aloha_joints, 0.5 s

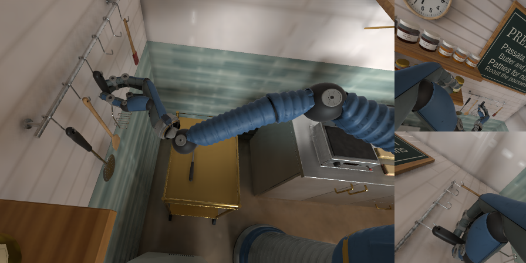R joints 92 31 60 54 4 59 28, 1081 -551 1482, 100 -1 2, -1 -100 0, 17, tips 27 52 198, 41 96 199, 11 94 199, -19 69 90. L joints 146 44 88 91 116 63 -90, 590 72 2010, 10 -84 -53, -99 -15 5, 154, tips 26 17 196, 37 -167 199, 7 -168 200, -22 -169 194. Torso joints 621. Camera 786 -145 1974, -3 -50 -86, -99 -8 8
[2.550, 0.768, 1.529, 1.584, 2.027, 1.093, -1.572, 1.00, 0.026, 0.017, 0.196, 0.037, -0.167, 0.199, 0.007, -0.168, 0.200, -0.022, -0.169, 0.194, 1.598, 0.547, 1.041, 0.944, 0.065, 1.037, 0.491, 0.11, 0.027, 0.052, 0.198, 0.041, 0.096, 0.199, 0.011, 0.094, 0.199, -0.019, 0.069, 0.090, 0.621]

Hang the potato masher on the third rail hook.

[2.549, 0.768, 1.529, 1.583, 2.027, 1.092, -1.573, 1.00, 0.026, 0.017, 0.196, 0.037, -0.167, 0.199, 0.007, -0.168, 0.200, -0.022, -0.169, 0.194, 1.598, 0.546, 1.042, 0.942, 0.070, 1.035, 0.485, 0.14, 0.027, 0.049, 0.198, 0.041, 0.098, 0.200, 0.011, 0.097, 0.199, -0.019, 0.068, 0.091, 0.621]
